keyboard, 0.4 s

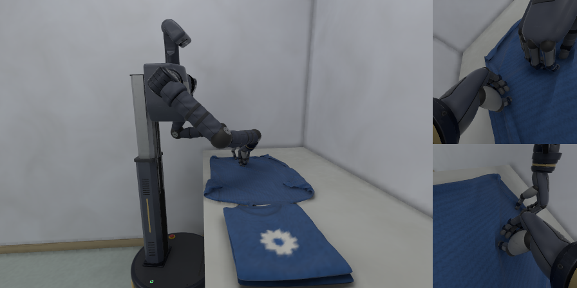R 150 431 1276, -1 100 1, -31 -2 95, 13, tips 15 32 124, 21 61 125, 4 60 125, -12 61 121, -27 63 109. L 136 430 1416, 1 100 0, -100 1 -6, 12, tips 16 -33 124, 21 -61 125, 4 -60 125, -13 -61 122, -28 -64 109. Base. Camera 447, 0 23 97, 100 2 0

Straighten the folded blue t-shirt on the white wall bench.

R> z2 L> a2 w30
